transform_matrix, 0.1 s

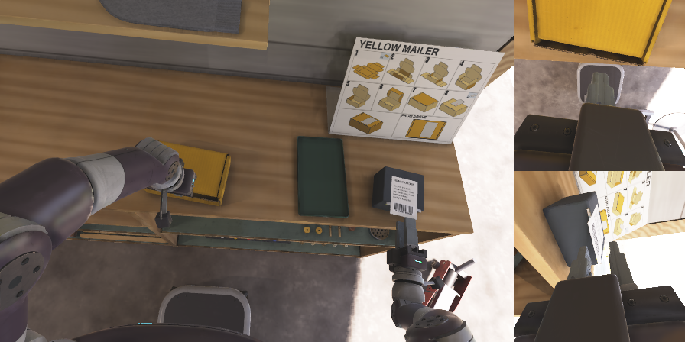R 410 -557 85, 98 -16 -10, 9 -2 100, 28. L 438 39 157, 10 -1 -99, -12 -99 0, 0. Base. Camera 226 -101 844, 37 -6 -93, 5 -100 8
right matrix: 0.159 0.094 0.983 0.410 0.987 -0.020 -0.158 -0.557 0.004 0.995 -0.096 0.085; gripper: 0.028
left matrix: 0.988 -0.116 0.103 0.438 -0.116 -0.993 -0.010 0.039 0.104 -0.002 -0.995 0.157; gripper: 0.000
base: 0.000 0.000 0.000

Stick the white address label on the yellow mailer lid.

right matrix: 0.168 0.005 0.986 0.431 0.986 -0.005 -0.168 -0.558 0.004 1.000 -0.006 0.077
left matrix: 0.988 -0.116 0.101 0.438 -0.115 -0.993 -0.011 0.040 0.102 0.000 -0.995 0.157
